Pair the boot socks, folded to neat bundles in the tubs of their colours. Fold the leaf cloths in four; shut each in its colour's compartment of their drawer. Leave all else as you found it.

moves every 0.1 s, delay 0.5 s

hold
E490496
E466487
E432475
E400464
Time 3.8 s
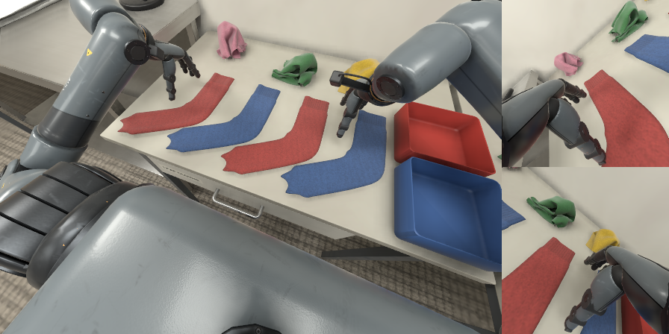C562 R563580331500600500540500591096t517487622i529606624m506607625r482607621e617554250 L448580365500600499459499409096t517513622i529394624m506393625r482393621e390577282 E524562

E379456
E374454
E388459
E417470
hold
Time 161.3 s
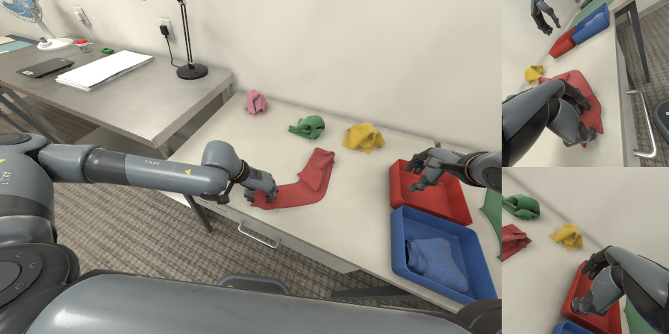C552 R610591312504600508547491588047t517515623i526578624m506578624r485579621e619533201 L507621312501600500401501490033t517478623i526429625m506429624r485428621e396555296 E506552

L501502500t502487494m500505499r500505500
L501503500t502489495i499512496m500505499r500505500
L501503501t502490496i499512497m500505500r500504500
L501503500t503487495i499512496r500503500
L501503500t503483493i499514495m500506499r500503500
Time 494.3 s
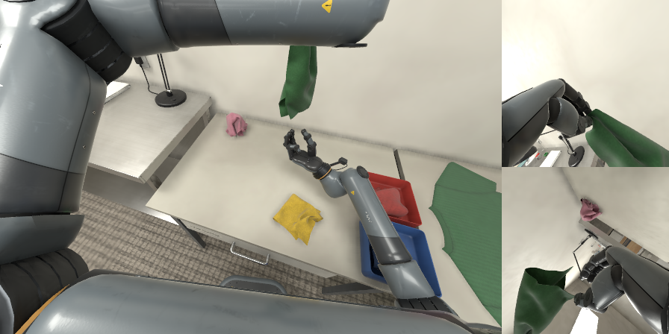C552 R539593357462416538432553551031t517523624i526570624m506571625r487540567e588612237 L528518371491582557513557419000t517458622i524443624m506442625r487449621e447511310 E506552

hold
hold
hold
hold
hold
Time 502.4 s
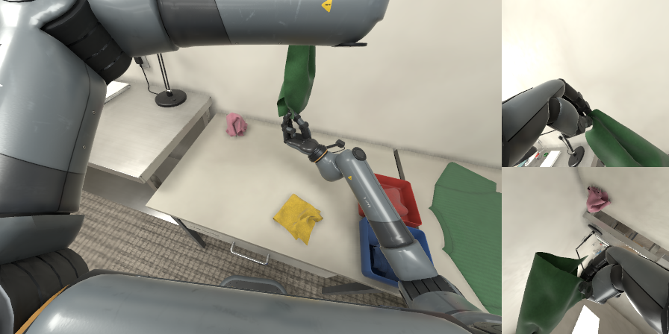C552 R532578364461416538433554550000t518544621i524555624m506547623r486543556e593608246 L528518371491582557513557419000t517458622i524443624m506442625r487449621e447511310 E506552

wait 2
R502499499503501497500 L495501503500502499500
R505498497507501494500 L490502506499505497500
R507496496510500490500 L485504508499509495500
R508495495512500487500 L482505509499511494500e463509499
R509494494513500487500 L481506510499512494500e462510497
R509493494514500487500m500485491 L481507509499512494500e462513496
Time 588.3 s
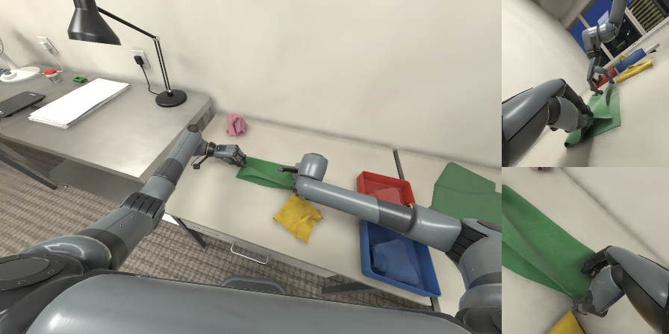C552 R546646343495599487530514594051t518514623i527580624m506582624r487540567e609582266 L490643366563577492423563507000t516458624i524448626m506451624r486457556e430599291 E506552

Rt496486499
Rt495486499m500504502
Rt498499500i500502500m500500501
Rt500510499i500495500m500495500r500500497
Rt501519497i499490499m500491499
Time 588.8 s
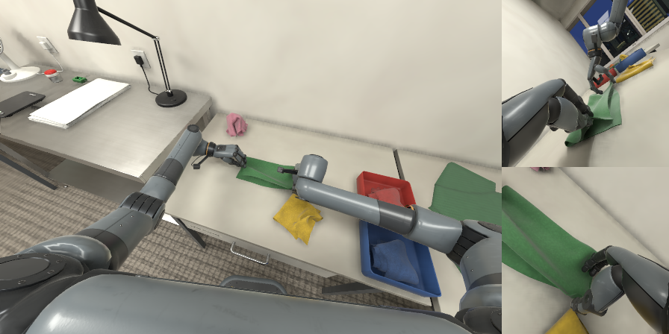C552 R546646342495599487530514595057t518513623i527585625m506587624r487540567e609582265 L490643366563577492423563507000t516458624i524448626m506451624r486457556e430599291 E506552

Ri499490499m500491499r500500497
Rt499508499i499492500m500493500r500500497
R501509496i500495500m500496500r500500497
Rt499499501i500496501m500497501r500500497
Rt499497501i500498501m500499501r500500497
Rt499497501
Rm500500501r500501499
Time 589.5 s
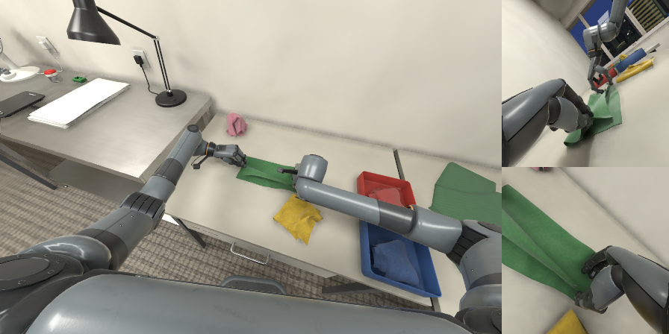C552 R546646342495599487529514595033t519528621i526578624m506578623r487540564e609582265 L490643366563577492423563506000t516458624i524448626m506451624r486457556e430599291 E506552

Rt499497501m500501501r500501500
R501508495t499490501i501506501m500506501r500500503
Ri500505501m500504501r500499506
R501508495t499485501i501510501m500510501
R501509495t499493500i500505500m500504501r500500505
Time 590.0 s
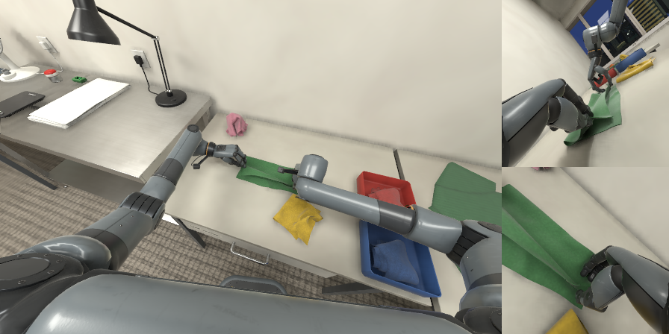C552 R546646342495599486529515595028t518528622i526572624m506573624r487541559e609582265 L490643366563577492423563506000t516458624i524448626m506451624r486457556e430599291 E506552

R501509496t499489500i501511500m500510501
R501509496t498495499i501507500m500505501
Rt498490499i501514500m500512501
R501509496t498495499i501510500m500509501
Rt498489500i502516500m500515501
R501509497t497482499i502522499m500521500
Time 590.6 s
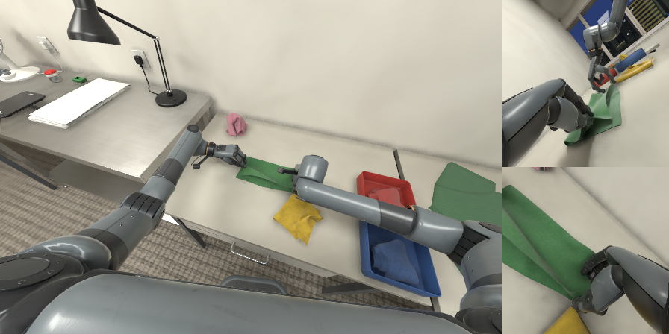C552 R546646341495599486529515595046t518515624i526576624m506578624r487540565e609582265 L490643366563577492423563507000t516458624i524448626m506451624r486457556e430599291 E506552

Rt497478498i502525498m500524500
Rt496477497i503526496m500523499
Rt496474496i503526495m500520499
R503511498t496472494i502522494m500517499
Rt496472493i502515495m500517499
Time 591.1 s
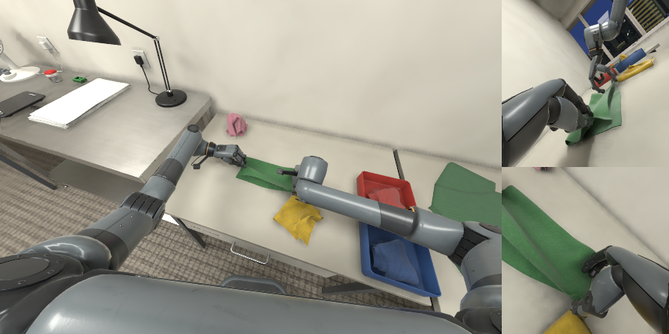C552 R545646340495599486529514595057t518510623i527582624m506583624r487540567e609582265 L490643366563577492423563507000t516458624i524448626m506451624r486457556e430599291 E506552

Rt496473492i500503499 L499500501500500500500
Rt496473492i499489504 L499500501
Rt496473492i498485505m500521500
Rt496473491i499487504
Rt496472490i499491501m500523499
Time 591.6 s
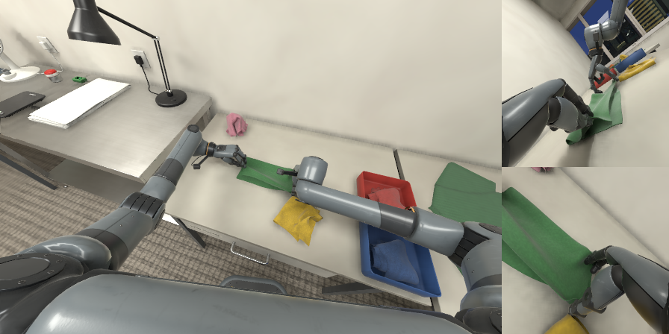C552 R545646341495599487529513595081t518504625i529609622m506594623r487540567e609583264 L490643366563577492423563507000t516458624i524448626m506451624r486457556e430599291 E506552

Rt496472490i499492501m500524498
Ri499493501m500526498
Rt496473490m500527498
Rt497475490m500528497
Rt497476491
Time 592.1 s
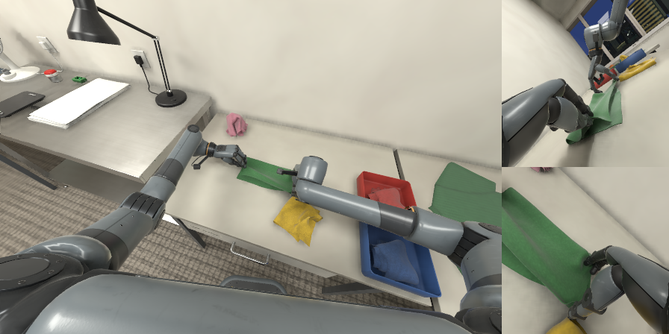C552 R545645341496599488530513595080t517501625i529602624m506592624r487540567e609582264 L490643366563577492423564507000t516458624i524448626m506451624r486457556e430599291 E506552

Rt497477491i500498500m500529496
Rt497479492
Rt497481493
R502508497t497483494m500529496
R502505498497500500500t498492498m500513500
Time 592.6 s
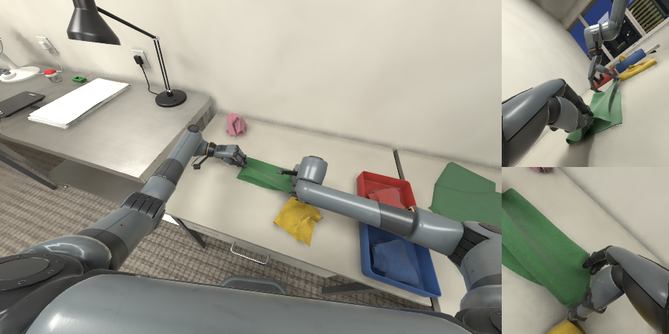C552 R545645341495599488530513595078t517499624i528595625m506592625r487540567e609583264 L491643366563577492423564507000t516458624i524448626m506451624r486457556e430599291 E506552

R502502501498500500500
R501500503500500499500t499504501i500497500m500495501
R502498504502500499500t499508502i500496500m500488501
R502497504504499499500t499511501i499493500m500488500
R503498504505499499500t498506501i500496500m500489500
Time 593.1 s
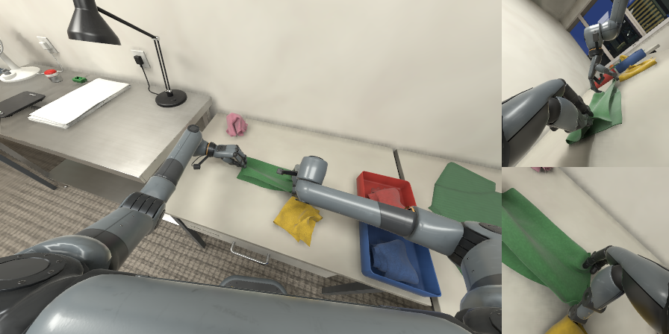C552 R545645341496599487530514595079t517500623i528594625m506597625r487540567e609582265 L490643366563577492423564507000t516458624i524448626m506451624r486457556e430599291 E506552

R502499504504500498500t498506500i500496500m500489500
R502500504503500499500i500496500m500489500
R501500504503500499500i500496500m500495500
Rt499503500i500496500m500496500
Rt499503500
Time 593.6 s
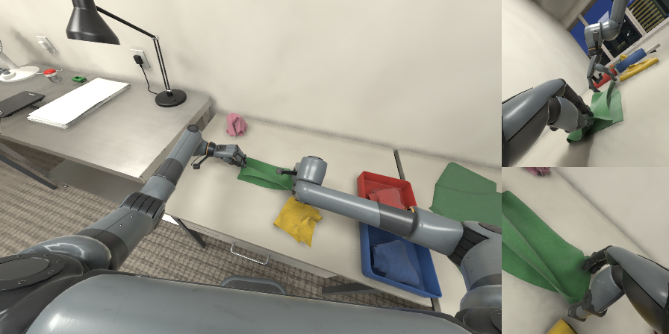C552 R546644342498600492530508595069t519505624i527588625m506594625r487540567e609582264 L490643366563577492423563506000t516458624i524448626m506451624r486457556e430599290 E506552

Rt499504500i500498500m500497500r500500499
Rt500515498i499492499m500492498r500500497
Rt499500500i500499500m500500499r500499500
Rm500502500r500500501 Lt506464480i498523489m500515490r500500501
Rt498491500 L501499500t503477489i499513494m500507494r500501504
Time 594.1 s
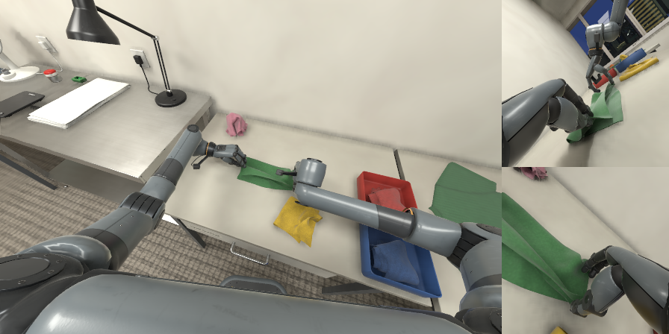C552 R547644344500600497530503595056t518510624i527582625m506582625r487540567e609583264 L490643366563577492423563506000t516458624i524448626m506451624r486457556e430599290 E506552

L502498500t501493497i500502499m500500499r500503507
Rt498496500i500501500 L502498500t500508499i501493499m500490500r500501506
L502498500t500504500i500499499m500495501r500500506
Rt499499500 L503498500t499510500i501494498m500490501r500500504
Rt500501500 Lt500510500i501491499m500490500
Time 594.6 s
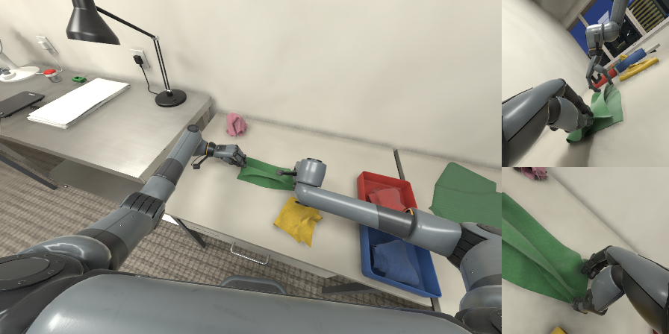C552 R547644344500600497530503595049t518514624i527580625m506580624r487540567e609583264 L490643366563577492423563506000t516458624i524447626m506451624r486457557e430599290 E506552

Rt501502500 L501499499t500508500i501492500m500492500
Rt501503500i500498500m500499500 Lm500496500
Rt501507500i500496500m500497500r500500498
Rt500501500i500501500m500501500r500499500
Ri500502500m500501500r500500501
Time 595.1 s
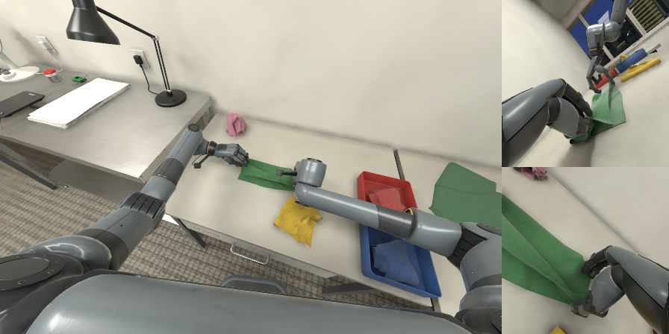C552 R547644344500600497530503595054t516510624i527581625m506581624r487540567e609583264 L491642366563577492423563506007t517465623i525442624m506441625r487459566e430600290 E506552

Rm500502500r500500501
hold
hold
hold
R501499500502500502500t500501500 L497494501498498501500
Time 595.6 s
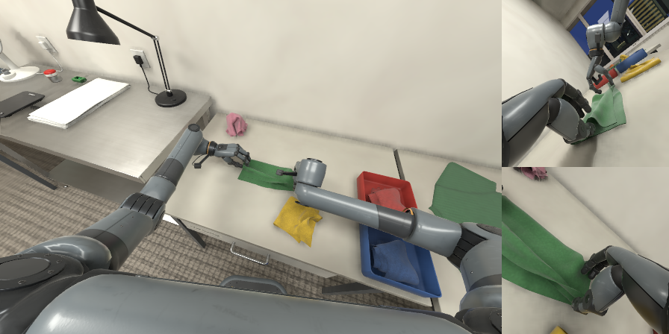C552 R547644344500600497530503595049t517514624i527580625m506580624r487540566e609583264 L491642365563577492423563507020t517471623i525435625m506435625r487460566e430600290 E506552

R501498499505500504500 L493489501496495503500
R501497497508499506500t500507500i500497500m500497500r500500499 L493485501494491505500
R501497497510499507500t501512499i500494500m500495500r500500497 L496483500493489506500t500498500i500502500m500502500
R502497498509500507500t500501500i500498500m500498500r500501500 L503485497492488506500t501494499m500503499e484508483
R501498498508500507500t500499500i500499500r500500501 L512488494491488504500t500498500m500502500e488508484
R501498498507499506500t499495500i500501500 L522491492491488503500t500497499i500502499m500502499
R501499498507499505500t500498500m500499500 L530492489491488504500t501488496i499507498m500506498r500500498
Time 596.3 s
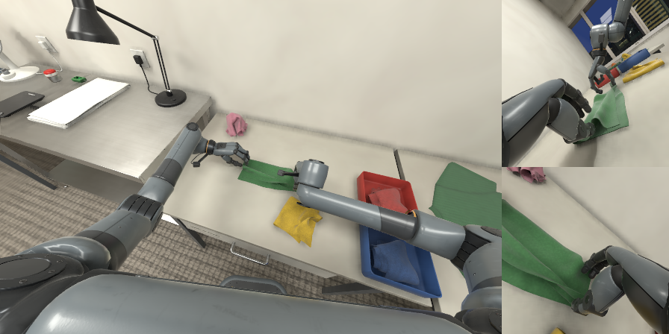C552 R547644344497600500530501595052t517513624i527581625m506581624r487540567e610583261 L490640366561578492421562502020t517471623i525435625m506435625r487460566e428600288 E506552

R501499498507499505500m500499500 L534493487490488504500t500497500i500504500m500504500r500500501
R501499498507499506500t500501500i500499500m500501500 L534494487491488503500r500500501
R501498499507499505500m500499500 L533497487492489502500i500501501m500501501
R501499499506499504500m500499500e503499490 L531499487493489500500t500498500i500501500m500502500
R501499499505499504500 L531502487493490499500t502486495i499507497m500507497r500500497
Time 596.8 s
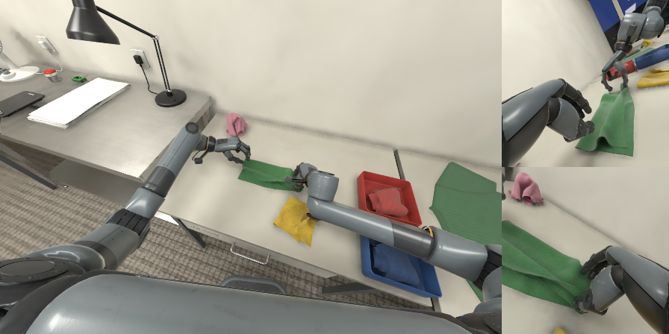C552 R547642343485598515529490595044t517517624i526577625m506578624r487540567e614583253 L494633364555583492418552476014t517468623i525437624m506438624r487460566e422605280 E506552

R501499499505499504500i500499500 L532504487493490500500t500498501i500504501m500504501r500501500
R501499499505499504500m500499500 L532506487493490500500t499501502i500502501m500503501r500500501
R500499499504499503500m500500501 L531508487494490500500t499503503i500502501m500502502
R500499499504499503500t500501500m500499500 L529509488495492500500t500497500i500504499
R500500499503499502500 L527511489495493499500t501492497i500506498m500504498r500500499e516507491
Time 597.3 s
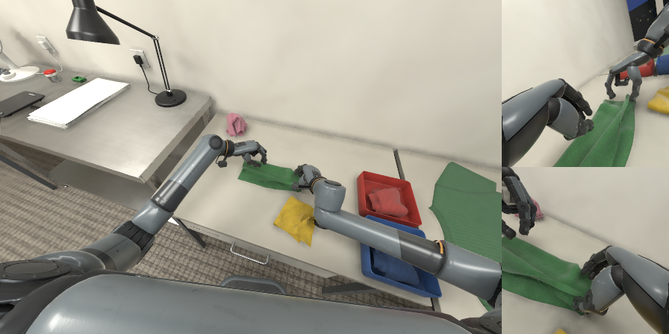C552 R547641343476593527529480594044t517517624i526577625m506577624r487540567e616584246 L511631357553584490424542451005t517464623i524442624m506442624r487460567e424609274 E506552

L523514490497495499500t503479491i499512495m500510494r500500497e508504496
L518517492498497500500t505469484i499517493m500515491e506502498
R500500500500500501500 L513515494t505467482i498519491m500515491r500500497e505501499
R500500500 L510511496r500500497e502500500
R500500500 L505506498r500500497e500500501
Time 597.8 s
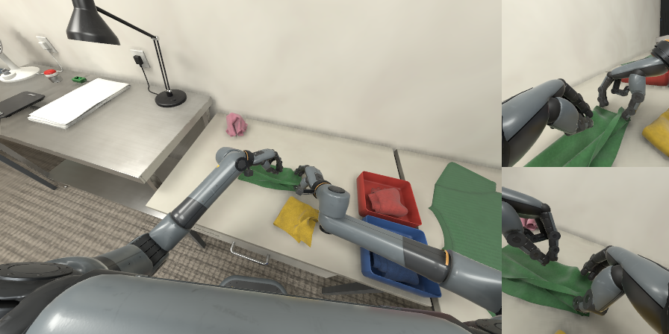C552 R547640343470589534529475592043t517517624i526576625m506577625r487540567e616585241 L528634350555583489434535434000t517460624i524447625m506448625r487460567e434614268 E506552

L501502499r500500497
Lr500500497
hold
Lr500499497
hold
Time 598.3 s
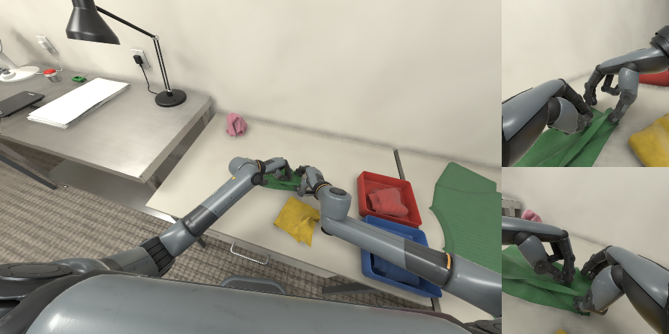C552 R547640343468588535529474592042t517517624i526576625m506576624r487540567e616585240 L537641346556582488438533429000t516455622i524448625m506452623r487460563e437615267 E506552

hold
L500503500501499500500r500499499
L500506499503498501500r500498499
L501508498504498501500e499501495
L501507498505499500500e496500497
L501505499503499500500e497500499
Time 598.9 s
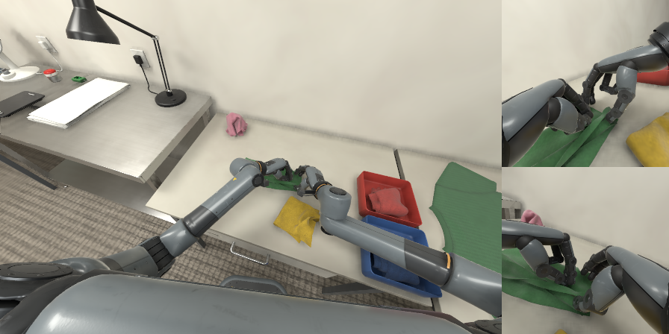C552 R547640343468588535529474592042t517517624i526576625m506576624r487540567e616585240 L538642346556582489438533429000t516455622i524448625m506452623r487459557e437615267 E506552

Le499500499
hold
hold
L500500500
L500504500
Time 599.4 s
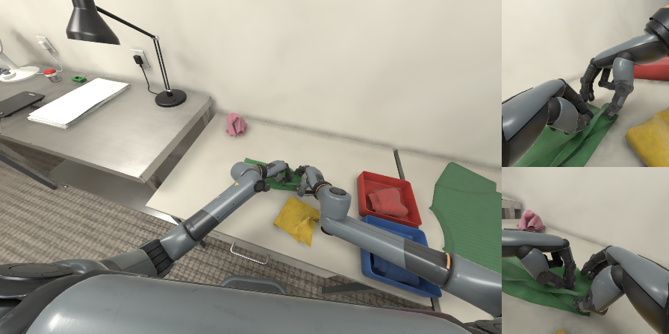C552 R547640343468588535529474592042t517517624i526576625m506576624r487540567e616585240 L538645346556583494439536430000t516455622i524448625m506452623r486457556e437616265 E506552

L500509500
L500510500
L499510499
L499513499
L499515500
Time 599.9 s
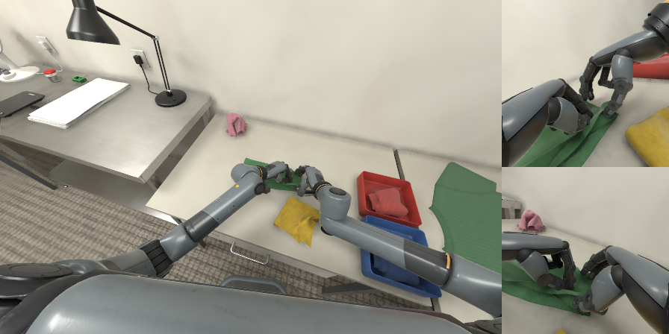C552 R547641343468588535529474592042t517517624i526576625m506576624r487540567e616585240 L538646346556583495440537429000t516455622i524448625m506452623r486457556e437616265 E506552

L499517499
L498518499
L498519499
L498520499
hold
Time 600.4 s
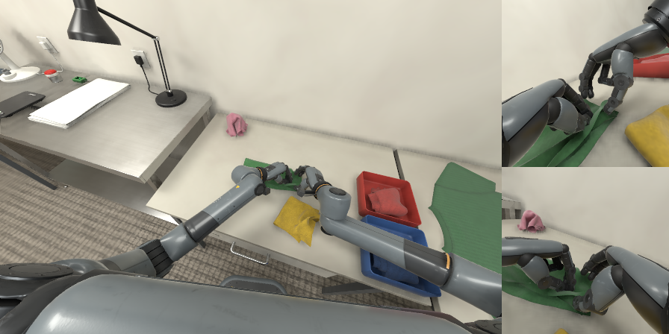C552 R547640343468588535529474592042t517517624i526576625m506576624r487540567e616585241 L539647347557582497440539430000t516455622i524448625m506453621r486457556e437616266 E506552

L498521499
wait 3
R501501503
R501499502
R502497502
R502497502
R502497502
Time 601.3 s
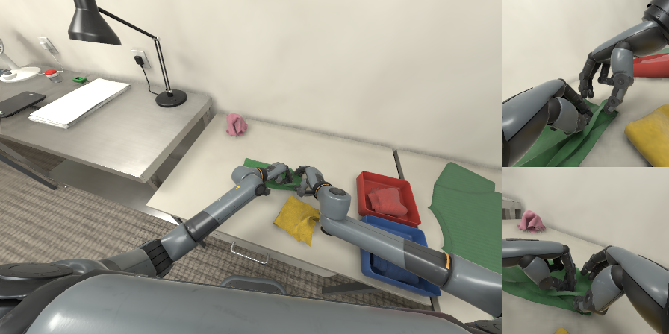C552 R547640343468588535529474592042t517517624i526576625m506576624r487540567e617586241 L539647347557582498440540430000t516455622i524448625m506453620r486457556e437616266 E506552

R502497502
R502498502
R501498502
R501497502
R502497502500500500500
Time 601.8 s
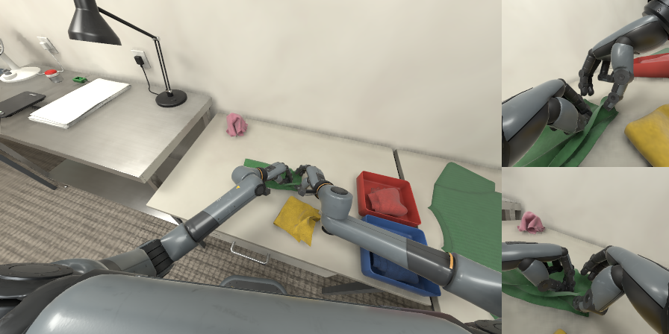C552 R548639343468588535529474592042t517517624i526576625m506576624r487540567e617585241 L539647347557582498440540430000t516455622i524448625m506453620r486457556e437616266 E506552

R502498502
R502498502
R502498502
R502498502
R502497502
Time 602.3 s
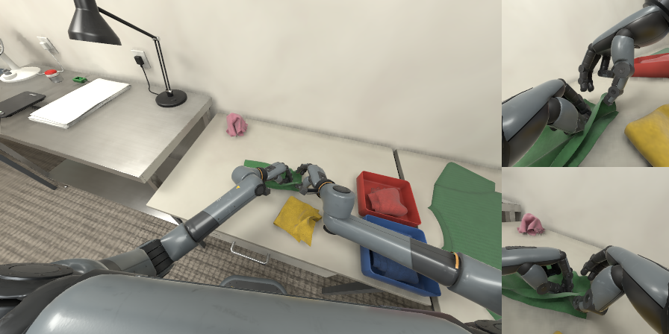C552 R548636343468588535529473592042t517517624i526576625m506576624r487540567e618583241 L539647347557582498440540430000t516455622i524448625m506452620r486457556e437616266 E506552

R502497502
R502497502
R502497502
R502497502
R502497501 Lm500512495
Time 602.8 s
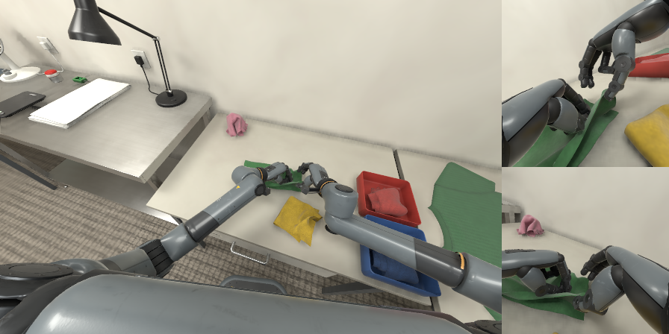C552 R549634342468588535529473592042t517517624i526576625m506576624r487540567e619582240 L539647347557582498440540430000t516454622i524448625m506453620r486457556e437616266 E506552

R502497501
R503496501t499502500
R503495501e504491502
R502495501t499502499
R503494501t499502499
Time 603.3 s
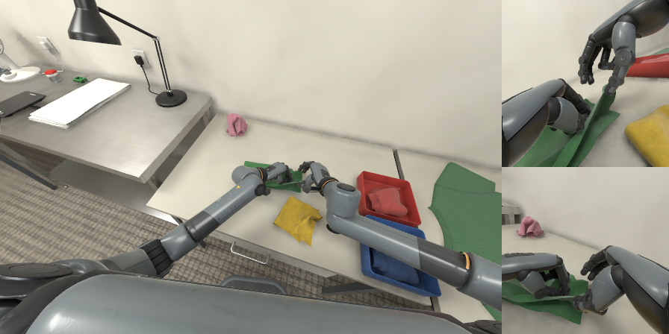C552 R549632342469588536529473592042t517517624i526576625m506576624r487540567e620580240 L539647347557582497440540430000t516454622i524448625m506453620r486457556e437616266 E506552

R504493500
R504493500t499503499
hold
hold
hold
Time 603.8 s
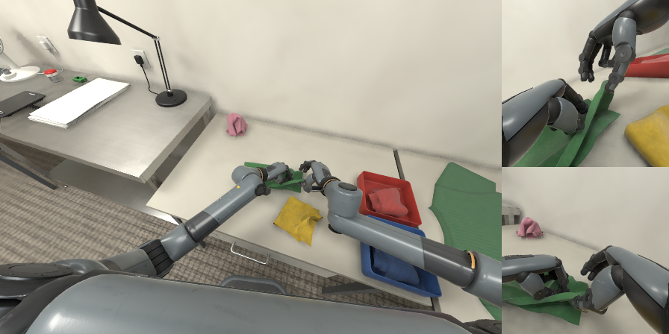C552 R550631341469588536529473592043t517517624i526576625m506576624r487540567e621579240 L539647347557582497440539430000t516454622i524448625m506453620r486457556e437616266 E506552

Rt498504498 L497521500
hold
R503493500
R503492500 L496521500
R503491500
R503491499t499504498 L495521500
R503493500
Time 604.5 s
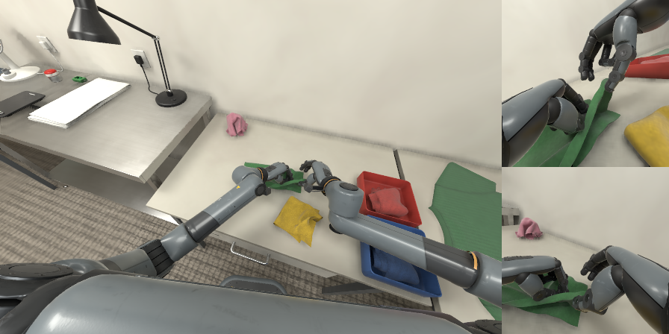C552 R550630341469588536529473592043t517517624i526576625m506576624r487540567e621578240 L539647347558582497441539430000t516454622i524447625m506453620r486457556e438616266 E506552

R503492500t499505499
R503492500 Lt505473484
R503492500
R503491499
R504491499
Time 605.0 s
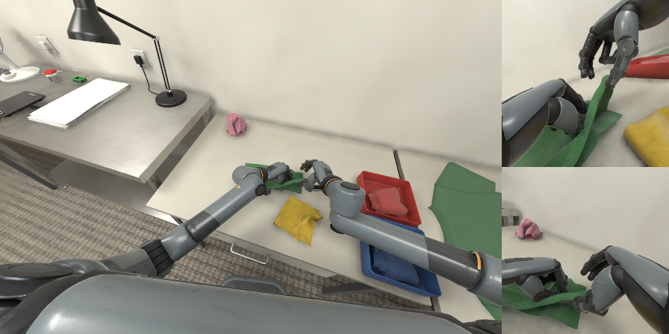C552 R550629341469588536529473592042t517517623i526576625m506576624r487540567e621577239 L539647347558582497441539430000t517452621i524446625m506453620r486457556e437616266 E506552

R503491500
R503490499
R503489499 Li498522490
R503490498
R503491499
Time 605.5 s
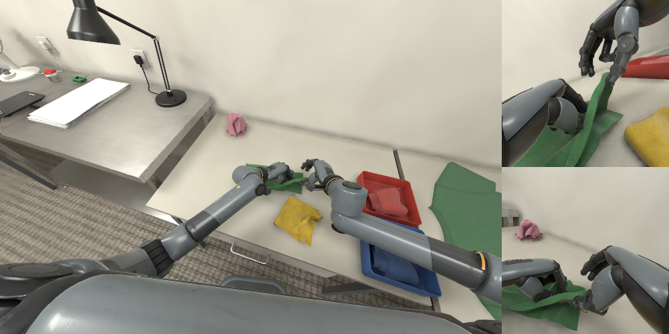C552 R551628341469588536529473592042t517518624i526576625m506576624r487540567e622576239 L540647347558581497440539430000t517451621i524446625m506453620r486457556e437616266 E506552

R503490499
hold
hold
hold
R501493500500496500500t499505498i500499500m500499500 L494521500
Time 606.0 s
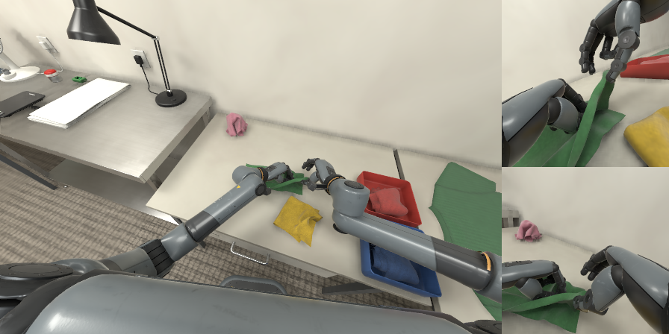C552 R551626340469588536529473592042t517518624i526576625m506576624r487540567e622575238 L540647347558581497440539430000t517451621i524445626m506454620r486457556e437616266 E506552

R499495500501491499500t500505499i500497500m500498500
R497498499501487499500t500507499
R496501500502485499500t500504500m500498500
R495502500502483498500t500506500i500497500m500498500
R495503500502483498500t501511498i500494499m500495499r500500497
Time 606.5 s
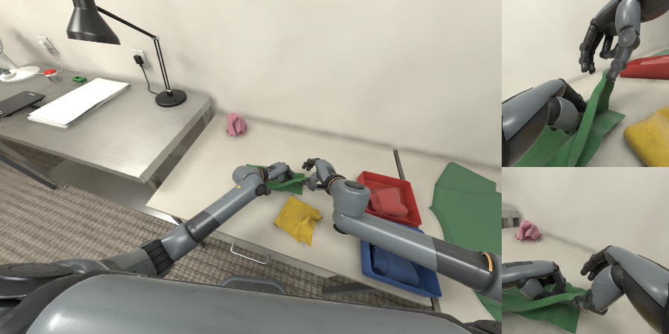C552 R551626340469588536529473592042t517518624i526576625m506576624r487540567e622575238 L540647346558581496440539430000t517451621i524445626m506454620r486457556e437616265 E506552

R495504501502483498500t500502500i500499500m500499500r500500501
R496504500503484498500t500506499i500497500m500497500r500500499
R497503500503484498500t500497500i500500501r500500501
R497503500503484498500t500499500i500498500
R496503500504484498500r500500501
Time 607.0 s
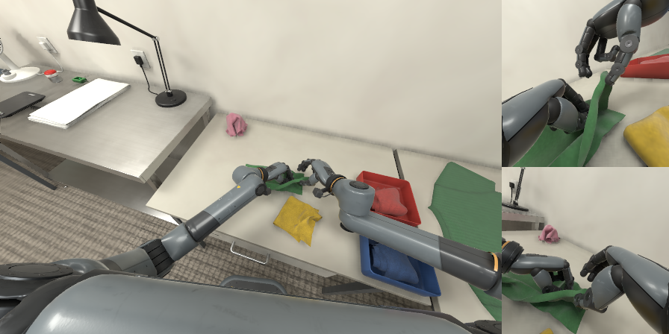C552 R548628340463587532504468594033t517523624i526572625m506573624r487540567e623573238 L540647347558582497440540430000t517451621i524445626m506454620r486457556e437616266 E506552

R496503500504484498500m500498500
R497503500504484498500t500503500i500497500m500499500
R498503501504484498500t500502500i500498500
R498503500503484498500t500504500i500498500m500499500
R498502500503485498500t501509498i500496499m500496499r500500497
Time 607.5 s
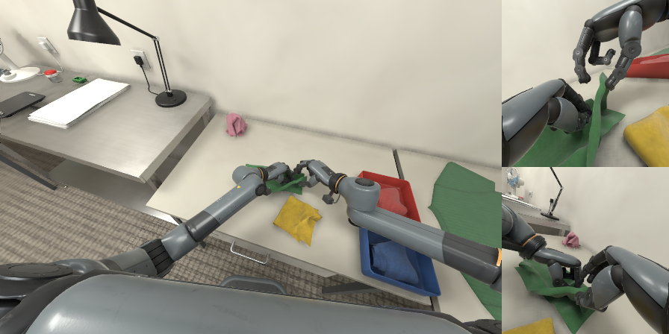C552 R546629339459587526476462589027t517525623i525569625m506569624r487540566e623571239 L540647347558582497440540430000t517451621i524446626m506454620r486457556e437616266 E506552

R498503500504485498500t500501500i500499500m500500501r500500501
R498503500504484498500t500498500m500499500r500500501e497504508
R499502500503484498500t500495501m500500501
R499502501503485498500t500498500m500501500
R498503500504485498500t501499500m500499500
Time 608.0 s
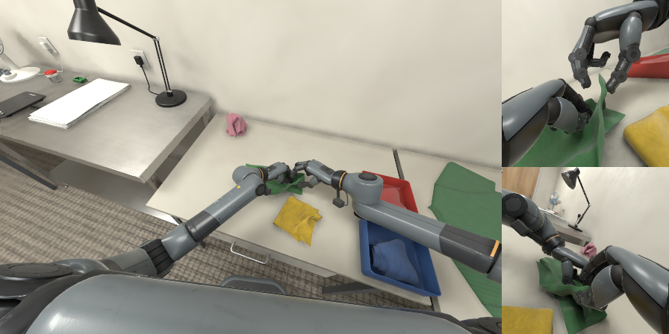C552 R544630337455587520449457574022t517528623i525566625m506567624r487540567e623571242 L540647347558582497440540430000t517451621i524446626m506454620r486457556e437616266 E506552

R499503500504485498500t501500500
R499502501503486498500t501505499i500498499m500497499r500500499
R499501501502487499500t500501500i500499500m500499500r500500499
R499502501502490499500t500504500i500498500m500499500
R500502502502493499500t501507498i500496499m500497499r500500497
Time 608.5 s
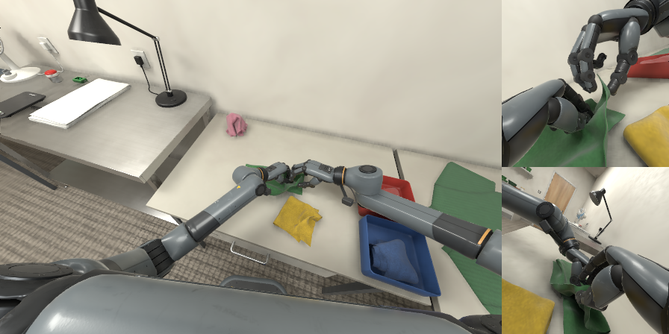C552 R543631336454587514429454553021t516528623i525565625m506566625r487540567e622572246 L540647347558582497440540430000t517451621i524446626m506454620r486457556e437616266 E506552

Rt500499500i500501500m500500501r500500501 L494521500
Rm500501501
R499501503499500500500r500500502
Rm500501500
hold
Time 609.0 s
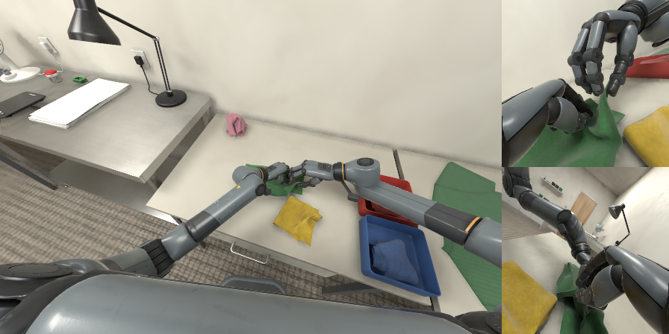C552 R543631335453588509418453532016t517531623i525563624m506564624r487540566e620572252 L540647347558582497440540430000t517451621i524446626m506454620r486457556e437616266 E506552

hold
hold
R500502503
R500503505
hold
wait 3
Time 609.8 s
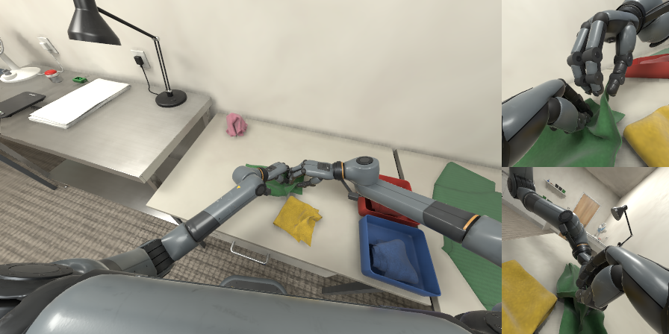C552 R543631335453588509417453531019t517529623i525564624m506565625r487540567e620572253 L540647347558582497440540430000t517451621i524446626m506454620r486457556e437616266 E506552

hold
hold
hold
R502499502499500499500 L494511501496500503500
R504495501499500498500t500498501i500502501m500501500 L493500501495501503500t505474485i498522490
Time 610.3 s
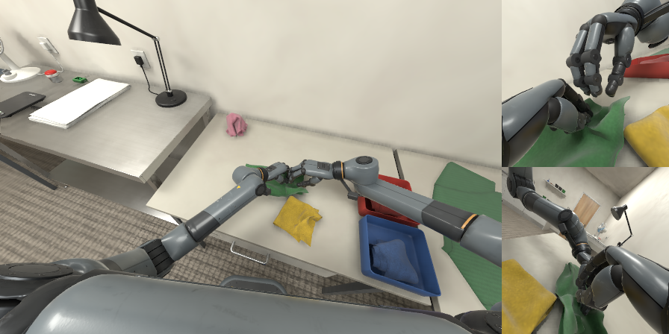C552 R543632336453588509417453531019t517529623i525564624m506565625r487540567e620573254 L540647347558582497440540430000t517451621i524446626m506454620r486457556e437616266 E506552

R508491500499502498500i500502501 L492489502495501502500t503482490i499516492m500506497r500501502
R511489497499504497500t500498500i500502500m500502500 L490478503496502501500t501497498i499507497m500497501r500501505
R515489495498506497500 L483473505498503501500t500511502i500497499m500488503r500503507
R519490496498508497500t500499500 L476477507499503501500t500509503i500499500m500490504r500501506
R522492498498509497500t500498500i500502500m500502500 L467481510499503500500t499512503i500495500m500487504r500501505
